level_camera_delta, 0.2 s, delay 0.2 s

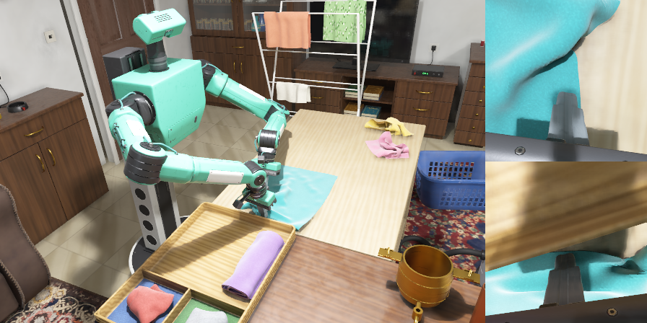R 20 872 1100, 16 97 20, -79 0 61, 0. L 22 872 1251, -16 94 -31, -89 0 46, 0. Base. Camera 1668, -3 51 86, 100 7 0

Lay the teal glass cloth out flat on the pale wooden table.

R494503492500500500501 L490501505500500500500 B500500500
